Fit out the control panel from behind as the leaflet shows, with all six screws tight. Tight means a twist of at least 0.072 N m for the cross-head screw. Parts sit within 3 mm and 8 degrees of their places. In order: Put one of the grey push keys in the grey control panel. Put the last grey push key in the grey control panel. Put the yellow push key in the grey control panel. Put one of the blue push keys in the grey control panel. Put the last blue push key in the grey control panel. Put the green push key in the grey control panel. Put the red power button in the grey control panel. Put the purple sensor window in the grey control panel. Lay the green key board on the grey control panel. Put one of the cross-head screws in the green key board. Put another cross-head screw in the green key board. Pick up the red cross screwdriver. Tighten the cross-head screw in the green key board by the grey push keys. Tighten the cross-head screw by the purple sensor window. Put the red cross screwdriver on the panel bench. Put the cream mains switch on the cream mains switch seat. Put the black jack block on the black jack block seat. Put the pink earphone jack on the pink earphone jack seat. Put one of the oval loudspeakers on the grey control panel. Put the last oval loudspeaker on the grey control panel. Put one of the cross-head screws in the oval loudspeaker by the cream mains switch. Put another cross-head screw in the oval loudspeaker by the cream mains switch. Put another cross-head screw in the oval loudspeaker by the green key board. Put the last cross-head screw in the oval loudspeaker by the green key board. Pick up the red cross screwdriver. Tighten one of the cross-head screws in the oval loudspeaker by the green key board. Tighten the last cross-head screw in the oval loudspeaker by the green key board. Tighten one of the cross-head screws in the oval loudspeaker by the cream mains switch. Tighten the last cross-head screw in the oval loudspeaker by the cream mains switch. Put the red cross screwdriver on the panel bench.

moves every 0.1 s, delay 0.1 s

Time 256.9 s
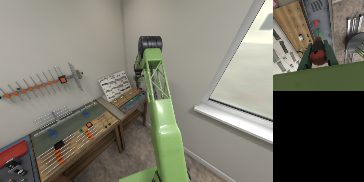C534 R502652487500600500576500435032e515523392

hold
hold
hold
R500501500
hold
hold
hold
hold
hold
R500500500
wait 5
R500501500
hold
R500502500
hold
hold
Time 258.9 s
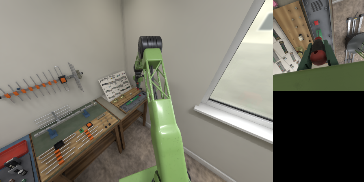C534 R502652487501600500576500435032e515523392

hold
R499502499
hold
R500502500
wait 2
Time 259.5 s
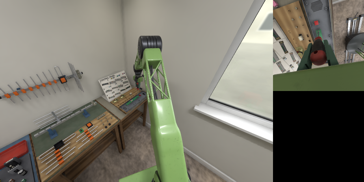C534 R502652487501600501576500435032e515523392

R500501500
hold
R500502501
hold
hold
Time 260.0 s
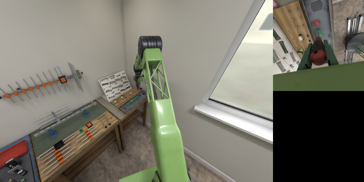C534 R502652487501600500576499435032e515523392

hold
R500502500
hold
hold
R500501500
hold
R499502500
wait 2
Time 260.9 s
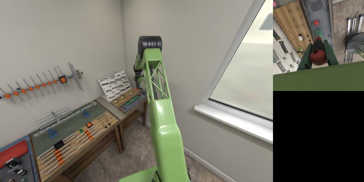C534 R501652487501600500576499435032e515523392

hold
R500502500
R501502500
hold
